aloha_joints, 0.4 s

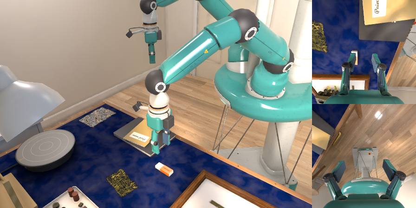R joints -28 48 65 -18 77 34, 543 7 218, 0 0 -100, 0 -100 0, 96. L joints 23 42 75 -22 57 -56, 540 429 67, -1 -1 -100, -70 -72 1, 44. Torso joints 481. Camera 565 1053 594, -2 -86 -51, -100 6 -5
[0.398, 0.733, 1.308, -0.381, 1.001, -0.974, 0.46, -0.496, 0.836, 1.138, -0.314, 1.351, 0.593, 1.00, 0.481]

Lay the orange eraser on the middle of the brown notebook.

[0.489, 0.792, 1.196, -0.367, 1.015, -1.102, 0.46, -0.496, 0.836, 1.138, -0.314, 1.351, 0.593, 1.00, 0.481]
